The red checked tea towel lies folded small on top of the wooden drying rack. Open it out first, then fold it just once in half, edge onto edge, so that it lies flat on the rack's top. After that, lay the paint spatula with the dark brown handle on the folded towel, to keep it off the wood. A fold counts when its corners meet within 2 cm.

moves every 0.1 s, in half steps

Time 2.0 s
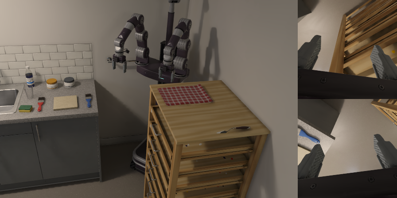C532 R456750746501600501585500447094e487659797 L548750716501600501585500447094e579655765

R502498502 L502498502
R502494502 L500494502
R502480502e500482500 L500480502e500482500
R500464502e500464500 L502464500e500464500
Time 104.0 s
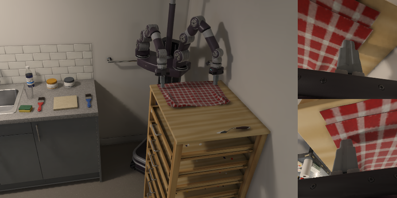C532 R539744675508594467597500523000e516667758 L637744695506599484592500539000e598644745

hold
hold
R502498502
hold
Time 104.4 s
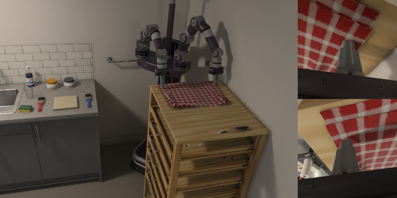C532 R539744675508594467597500523000e516667758 L637744695506599484592500539000e598644745

hold
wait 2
L499500504
R499498504
L500502502
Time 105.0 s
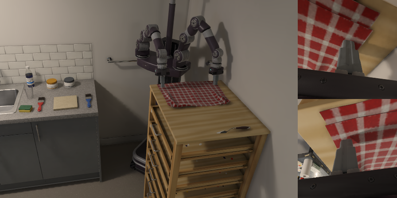C532 R539744675508594467597500523000e516667758 L637744695506599484592500539000e598644745

L500502502
L497502504
L497500504
L497500504
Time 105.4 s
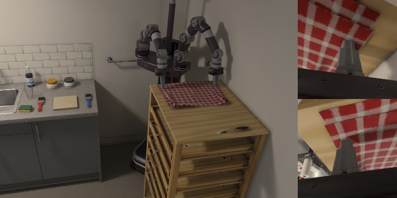C532 R539744675508594467597500523000e516667758 L637745695506599484592500539000e598644745

L499502504
L499502504
L500502502
hold
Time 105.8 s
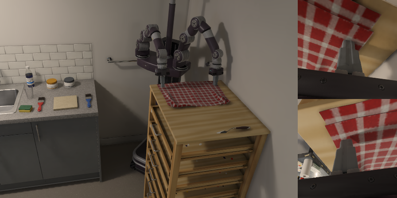C532 R539744675508594467597500523000e516667758 L637746695506599484592500539000e598644744

L499500504
L497502504
L497502504
L499498504
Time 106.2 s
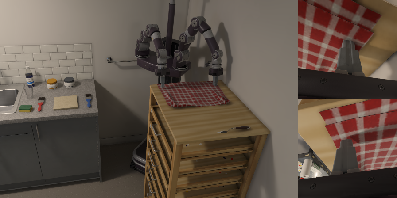C532 R539744676508594467597500523000e516667758 L637746695507598484592500539000e598644744

hold
hold
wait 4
R499500504
R499502504
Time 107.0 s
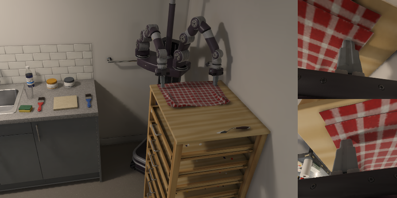C532 R539744676508594467597500523000e516667758 L637746695506599484592500539000e598644744

R500502502
R500502502
R497502504
R497502504
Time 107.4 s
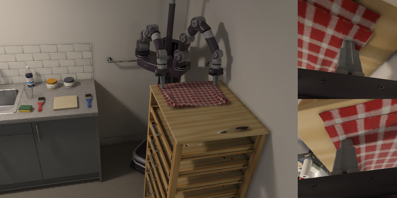C532 R539745675508594467597500523000e516667757 L637746695506599484592500539000e598644744

hold
R499502504
R499502504
R499502504
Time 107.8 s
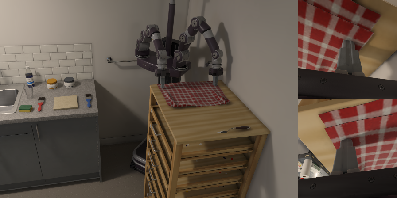C532 R539746675508594467597500523000e516667757 L637746695506599484592500539000e598644744

R500502502
R499498504
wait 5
L499498504
R497498508 L497498510
R496498514 L494498515
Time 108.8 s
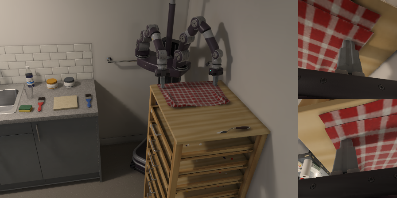C532 R539746676508594467597500523000e516667758 L637746695506599484592500539000e598644745

R496498518 L493498519
R496498518 L493498521
R496498518 L493498521
R496500516 L493498519
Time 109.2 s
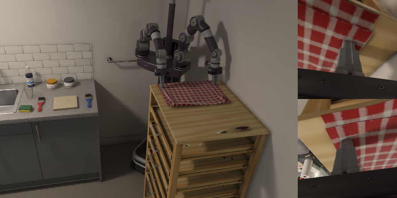C532 R538746679508594467597500523000e515665760 L636746699506598484592500539000e597643747

L494498511
R499498506
hold
hold
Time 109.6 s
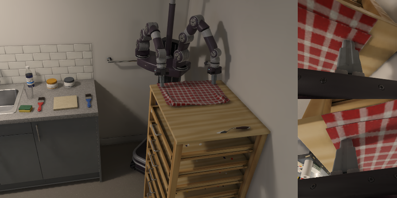C532 R538746680508594467597500523000e515664760 L635746700506598484592500539000e596643748

hold
hold
R497480504 L499476504
R497460504 L498454502500500500510
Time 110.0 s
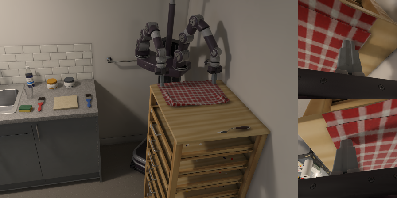C532 R538743680508594467597500523000e515664761 L635743700506599484592500539000e596643749

R497452510 L487446488498502500508
R496456516 L474452468498504500522
R496468516502498500500 L461468444498506500500
R498484514 L451486425496508499520
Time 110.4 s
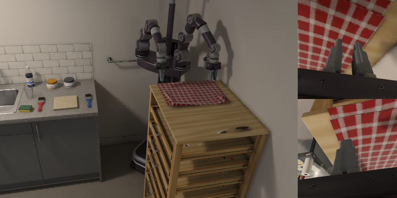C532 R538735683508594468597500524000e514660764 L629735691507598483593500536036e592641750

R498492512 L445496416494510499500
R496494516 L441498413494510499515
R496492518502498500500 L443498416494510499500
R495492520 L442496418494510501515
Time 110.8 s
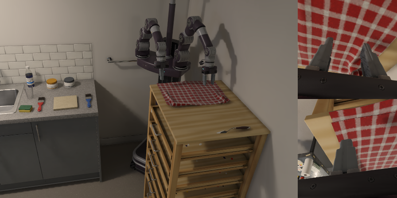C532 R537734685508595468597500525000e514658766 L618734672507598479596499529066e590643741

R495492520 L442496418494510501500
R495494520 L444496418494510499515
R498494518502498500500 L443498416492510499500
R498496518 L444500420492510501511
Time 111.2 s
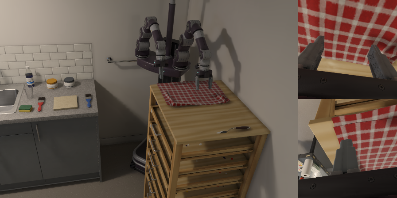C532 R537733688508595469597500525000e513656769 L608734656506597476597499523083e588648730

R498494518 L451506427494510501500
R497494520 L461512440496508499500
R497494524 L475524458496504499500
R497494526 L489534476
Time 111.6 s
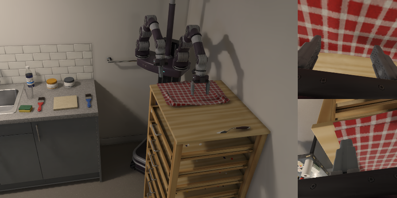C532 R536732692508595469597500525000e512653772 L599738642505596474598499518094e586653720

R497498524502500502500 L496536485
R500498518 L499534490
L501520496
R497498506
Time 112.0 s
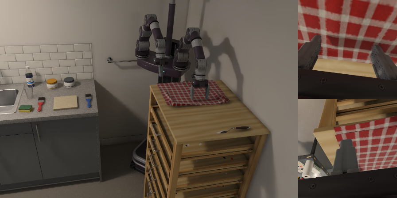C532 R536732694507595470597500525000e512652774 L599744639505596473598500518094e587657716

hold
L497498504
R499498504
hold
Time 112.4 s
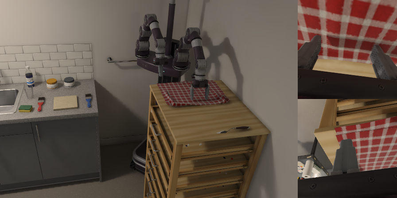C532 R536732695507595470597500525000e512652774 L599744639505596473598500518094e587657716

hold
L499502504
L499504504
L499504504
L499502504
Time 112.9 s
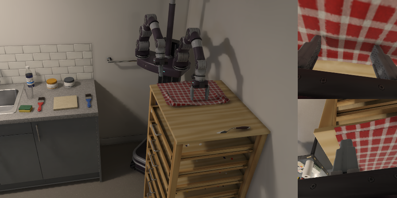C532 R536732695507595470597500525000e512652774 L599745639505596473598500518094e587657716

L499502504
L499504504
L499504504
L499498504
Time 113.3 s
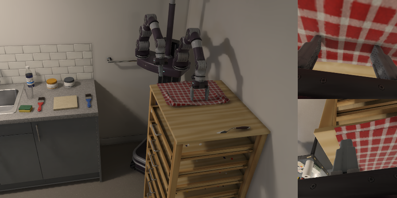C532 R536732695507595470597500525000e512652774 L599746639505596473598500518094e587657715

hold
hold
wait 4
L501498496
L502498484
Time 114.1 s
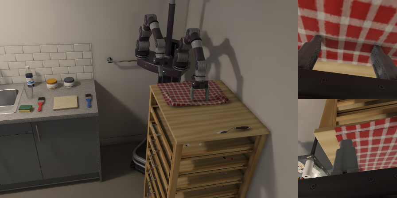C532 R536732695507595470597500525000e512652774 L599746639505596473598500518094e587658715

L505498476
L505496474
L505494474
L505494474
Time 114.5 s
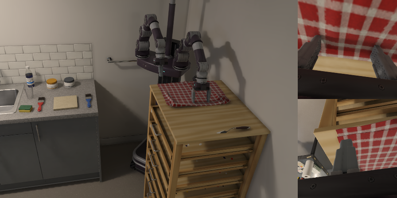C532 R536732694507595470597500525000e512652774 L601746632505596474598500518094e588661711

L505496476
L505498478
L504500484
hold
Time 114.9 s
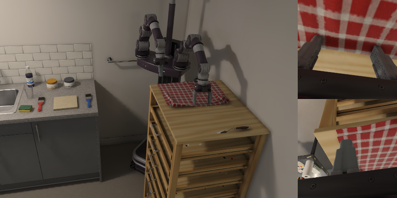C532 R536732695507595470597500525000e512652774 L602746627505596473598500518094e589665707

L500498502
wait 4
L500500502
L500502502
L500504502
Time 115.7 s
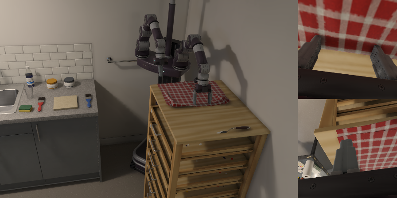C532 R536732695507595470597500525000e512652774 L602746627505596473598500518094e589666707

hold
hold
L500502498
L501502490
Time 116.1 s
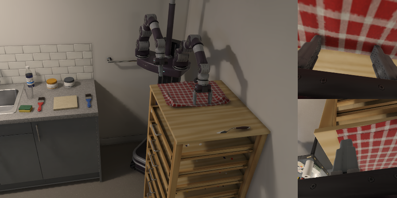C532 R536732695507595470597500525000e512652774 L602746627505596473598500518094e589666706

L502502484
L504500484
L504500484
L504498484
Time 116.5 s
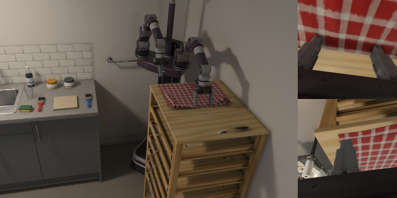C532 R536732695507595470597500525000e512652774 L603746622505596474598500518094e589670704

L504498484
L504498484
L502498486
L502498486
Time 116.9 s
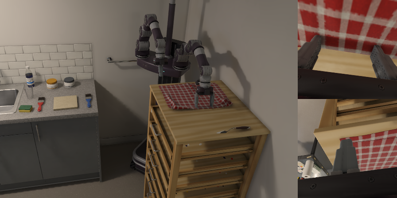C532 R536732695507595470597500525000e512652774 L604746619505596474598500518094e590673701

L501498490
hold
hold
hold
R501498504498498500500 L499476506494500499500
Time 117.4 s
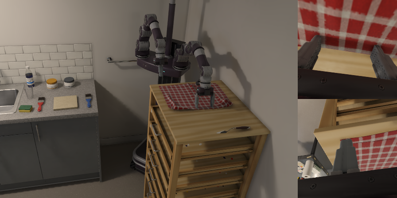C532 R536732695507595470597500525000e512652774 L604746617505596473598500518094e590675700

R503498504498494500500 L499454510492498499497
R513496508496488497500 L503442523492496499500
R525496509496484497500 L511444536492494499485
R531496508496484497500 L526460560496492499500
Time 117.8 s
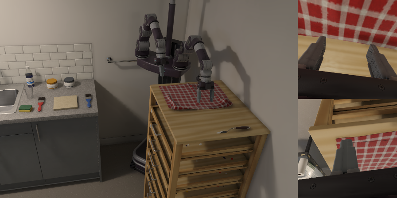C532 R538732695510594469595500531000e512652775 L605737620506595468598500520077e590666707

R531498506494484497500 L540478580502490500486
R533498506494484497500 L549490589506488503500
R537498507494484497500 L549494589508488503485
R539498507496484497500 L549498589508488501500
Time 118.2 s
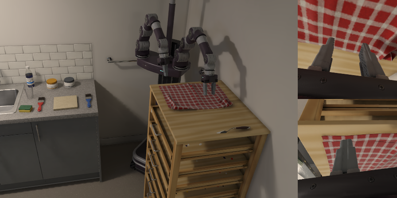C532 R546732696516593467590500544000e514652775 L615733639508595470596501528047e592655719

R539498507496482497500 L549498589506488501486
R539498507494482497500 L546498591508488503500
R541498508495482495500 L548496593508488503485
R541498508495484495500 L548498591508488501500
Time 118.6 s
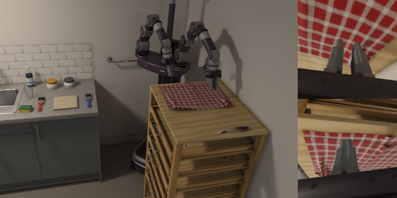C532 R555732697523592467583500556000e517652775 L625733657509596474593501537018e595649731

R541498508494484497500 L548498591508488501489
R543498508494482497500 L550500591508488501500
R548500506495482495500 L547502587508490501495
R566506507495480495500 L536506565506492501500
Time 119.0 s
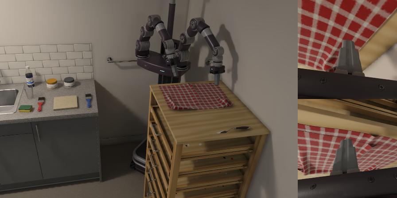C532 R565732698529590467575500566000e520654775 L635733676509597479590501544000e596645740

R584508505495476493500 L525508542
R594512502495474493500 L517512526
R597514501495474493500 L510516517502498500500
R597516501495476493500 L506516513
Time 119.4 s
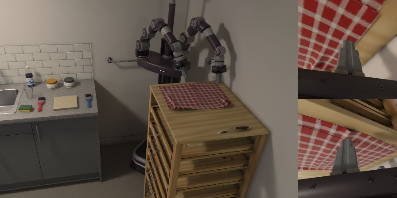C532 R585735698538587470562500578000e528660770 L639736683509598481589501546000e598645742

R593516502495478493500 L504516513
R572518502495482493500 L505516511
R552522503497486496500 L503520510
R528528502 L499526510
